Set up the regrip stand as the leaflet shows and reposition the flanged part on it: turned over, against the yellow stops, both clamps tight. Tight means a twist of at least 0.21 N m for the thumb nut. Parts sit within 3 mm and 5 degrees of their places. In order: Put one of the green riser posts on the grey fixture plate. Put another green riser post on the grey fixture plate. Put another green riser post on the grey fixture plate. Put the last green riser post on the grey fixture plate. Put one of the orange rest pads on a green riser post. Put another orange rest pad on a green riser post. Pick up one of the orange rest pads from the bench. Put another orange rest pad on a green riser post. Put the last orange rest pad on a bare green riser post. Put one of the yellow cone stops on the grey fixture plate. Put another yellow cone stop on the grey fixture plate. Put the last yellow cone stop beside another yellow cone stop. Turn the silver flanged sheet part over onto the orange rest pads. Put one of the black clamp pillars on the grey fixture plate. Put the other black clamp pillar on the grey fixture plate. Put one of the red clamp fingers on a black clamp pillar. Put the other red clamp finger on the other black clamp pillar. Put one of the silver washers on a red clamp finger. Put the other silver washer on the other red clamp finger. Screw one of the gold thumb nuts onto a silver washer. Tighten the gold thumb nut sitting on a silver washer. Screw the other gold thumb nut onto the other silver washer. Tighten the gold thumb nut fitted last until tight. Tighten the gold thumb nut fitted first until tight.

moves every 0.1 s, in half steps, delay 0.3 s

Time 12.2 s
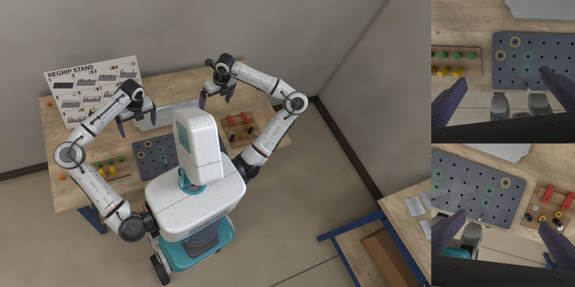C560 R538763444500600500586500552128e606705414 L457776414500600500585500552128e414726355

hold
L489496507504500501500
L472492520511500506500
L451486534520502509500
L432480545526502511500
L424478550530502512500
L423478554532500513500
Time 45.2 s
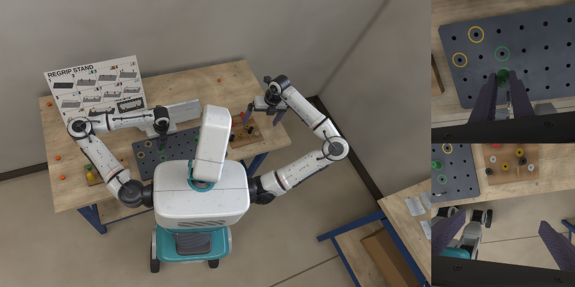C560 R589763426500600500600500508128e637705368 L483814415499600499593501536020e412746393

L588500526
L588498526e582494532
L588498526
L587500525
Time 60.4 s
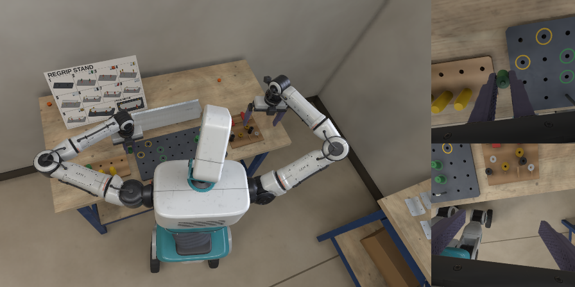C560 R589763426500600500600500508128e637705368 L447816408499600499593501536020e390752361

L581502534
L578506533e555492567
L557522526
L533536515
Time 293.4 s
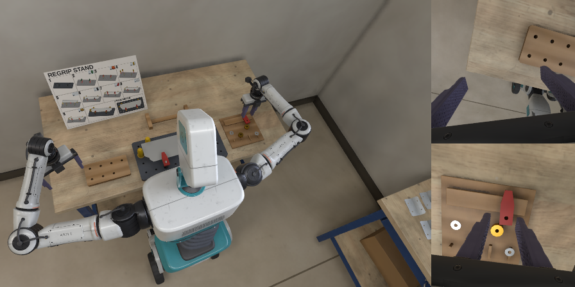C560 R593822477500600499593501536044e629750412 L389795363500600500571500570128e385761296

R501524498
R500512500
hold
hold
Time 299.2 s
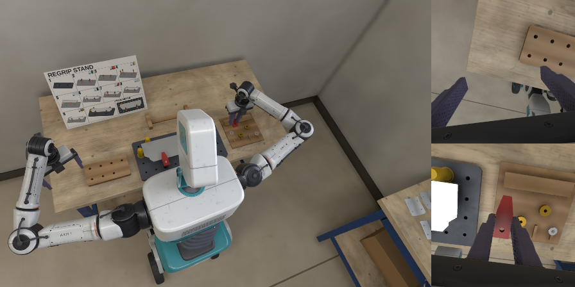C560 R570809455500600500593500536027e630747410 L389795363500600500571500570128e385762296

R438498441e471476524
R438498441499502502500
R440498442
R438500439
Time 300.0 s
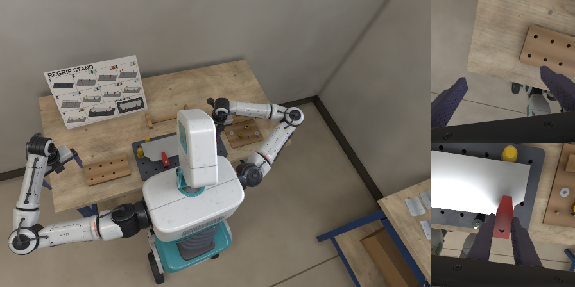C560 R541808427500600501594500535027e616739421 L389795363500600500571500570128e385761296

R494526494
R500522500
R500514500
R500508500
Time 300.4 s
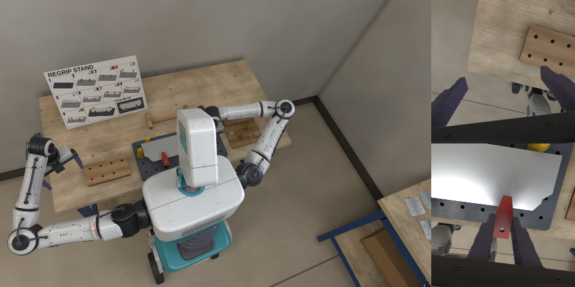C560 R533811419500600500594500535027e607736427 L389795363500600500571500570128e385761296

R499504502
R500502500
R500500500
hold
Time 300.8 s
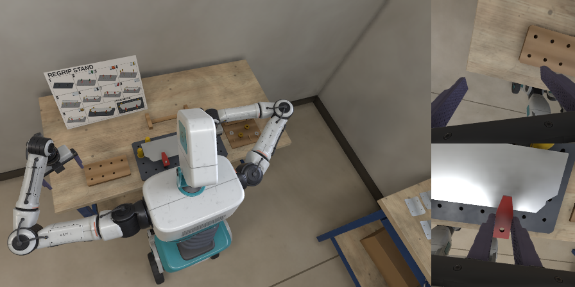C560 R532815418500600500594500535027e607738427 L389795363500600500571500570128e385761296

hold
R502500501
R503502503
R503504503
R502504501
R500506500
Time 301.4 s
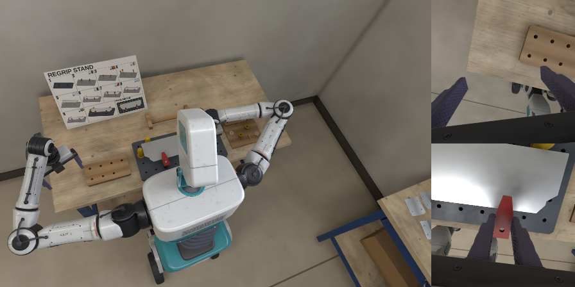C560 R533815419499600500594500535027e607738427 L389795363500600500571500570128e385761296

R498508499
R498510499
R500510500
R502510501
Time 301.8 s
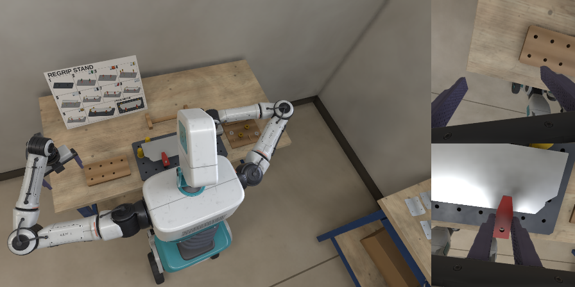C560 R533816419500600500594500535027e607739427 L389795363500600500571500570128e385761296

R502510501
R500510500e498498499
R499508497
R499508497
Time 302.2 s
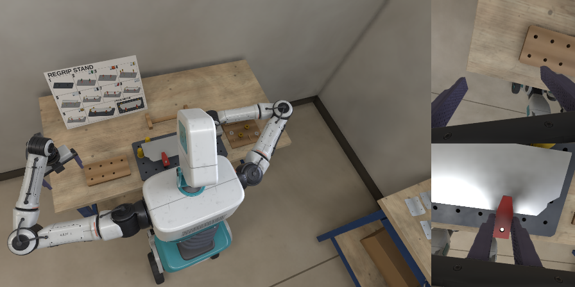C560 R533819419500600500594500535027e607740428 L389795363500600500571500570128e385761296

R502510501
R502512501
R500510500
R498506499
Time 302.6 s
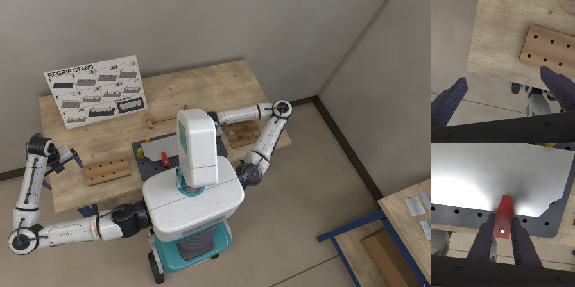C560 R533821419500600500594500535027e606740428 L389795363500600500571500570128e385761296

hold
R500504500
R500500500
hold
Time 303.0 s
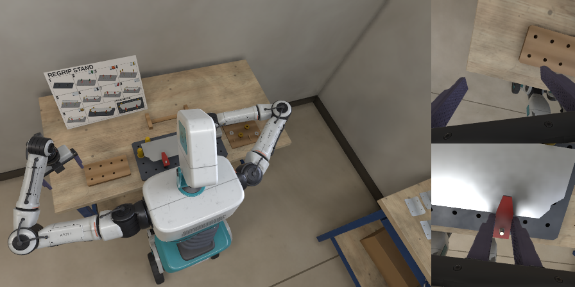C560 R533823419500600500594500535027e606741428 L389795363500600500571500570128e385761296

hold
hold
hold
hold
R500500500500500500517
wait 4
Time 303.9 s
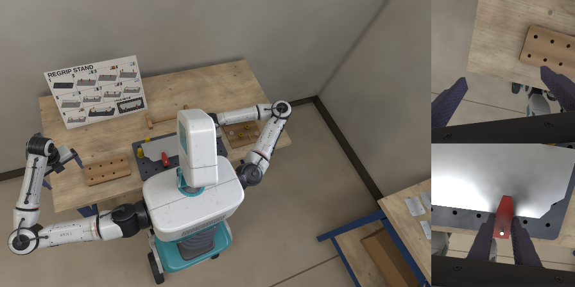C560 R533823419500600500594500535027e606741428 L389795363500600500571500570128e385761296

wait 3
R500478500
R502456501
R508444507
R520444517500500500503
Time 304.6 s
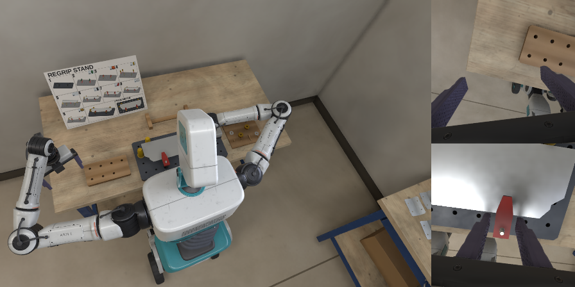C560 R533822419500600500594500535044e606741428 L389795363500600500571500570128e385761296

R537462536
R552484551498500499496
R562498559
R566502560500500500495e553520463
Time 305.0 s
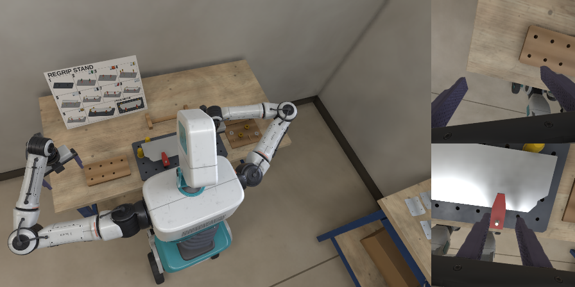C560 R536810421499600500594501535044e610738425 L389795363500600500571500570128e385761296

R568502561
R570500562
R570500562
R566498562501500498497
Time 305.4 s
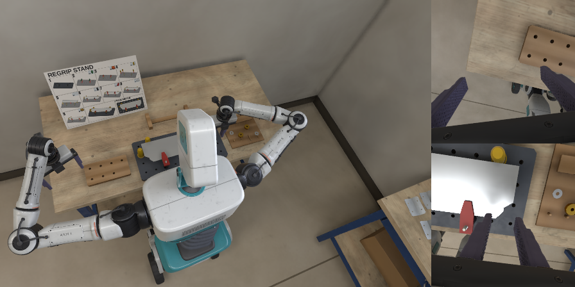C560 R548810432499600499593502535039e622743417 L389795363500600500571500570128e385761296

R562502561501498498507
R557510557
R542530544
R528550529
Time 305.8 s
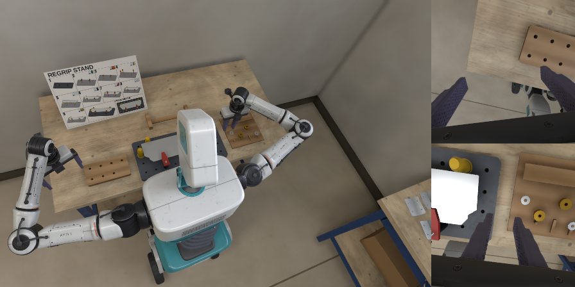C560 R565809447499600499593502536036e630748411 L389795363500600500571500570128e385761296

R514564513
R507566504
R502554501
R500536500
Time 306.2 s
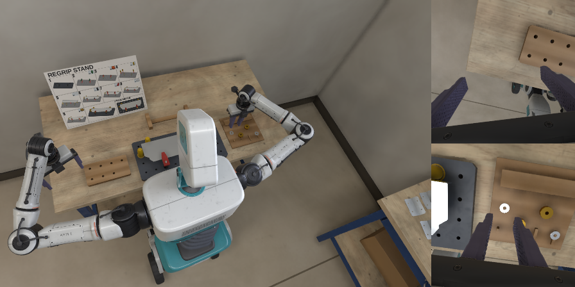C560 R573818456499600499593501536036e632750409 L389795363500600500571500570128e385761296

R498518499
R498506499
hold
hold
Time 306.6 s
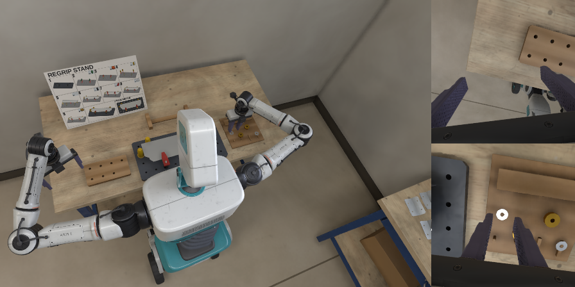C560 R574828456499600499593501536036e632753409 L389795363500600500571500570128e385761296

R500510500503502499500e497494501
R497522501
R497526501
R500524500
R500518500
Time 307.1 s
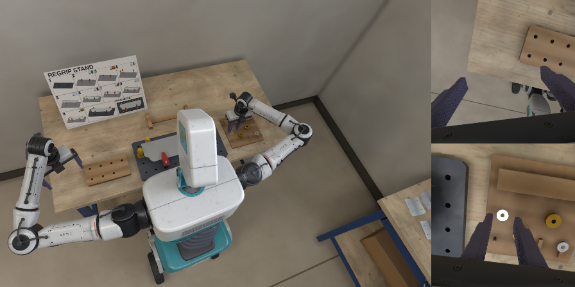C560 R574829456500600500593500536036e632752409 L389795363500600500571500570128e385761296

R498512499
R498506499
R500502500
hold
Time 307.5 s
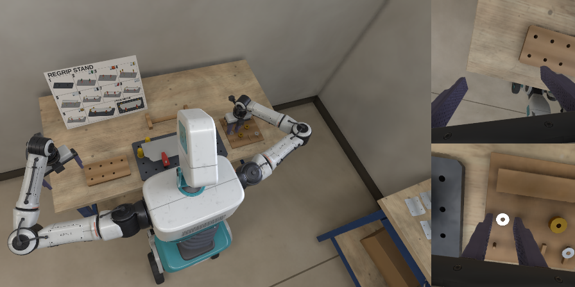C560 R573834456500600500594500535036e631753410 L389795363500600500571500570128e385761296

hold
R500502500
R500504500
R500506500
R500506500
R500504500
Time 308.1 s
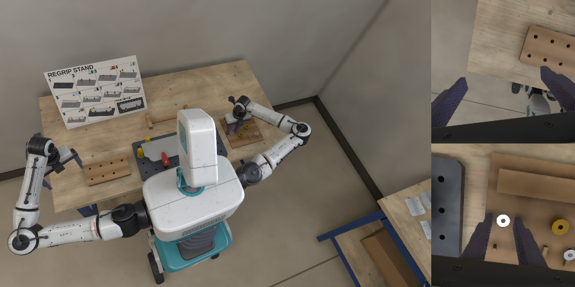C560 R573835456500600500593500535036e631753410 L389795363500600500571500570128e385761296

R500504500
R500506500
hold
R500500500
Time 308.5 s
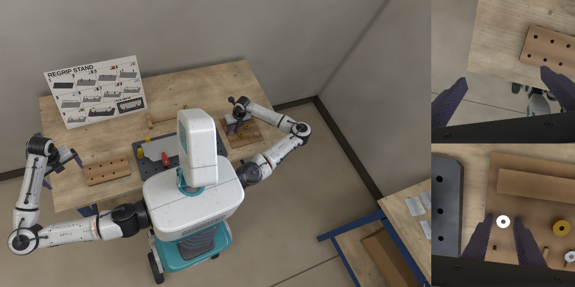C560 R573836456500600500593500535036e631753410 L389795363500600500571500570128e385761296

hold
hold
hold
hold
